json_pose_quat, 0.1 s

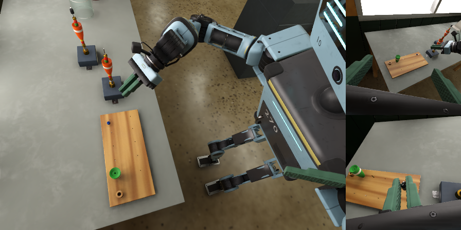R 626 -239 174, 75 29 -59, 36 -93 0, 11. L 423 177 414, 74 -50 -44, -56 -83 -1, 110. Base. Camera 633 117 680, -25 -42 -87, -96 25 15
{"right": {"position": [0.626, -0.239, 0.174], "rotation": [0.084, -0.877, -0.163, -0.445], "gripper": 0.011}, "left": {"position": [0.423, 0.177, 0.414], "rotation": [0.153, 0.810, -0.251, 0.507], "gripper": 0.110}, "base": [0.000, 0.000, 0.000]}

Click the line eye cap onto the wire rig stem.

{"right": {"position": [0.629, -0.281, 0.203], "rotation": [0.046, -0.888, -0.095, -0.449], "gripper": 0.000}, "left": {"position": [0.423, 0.177, 0.415]}}
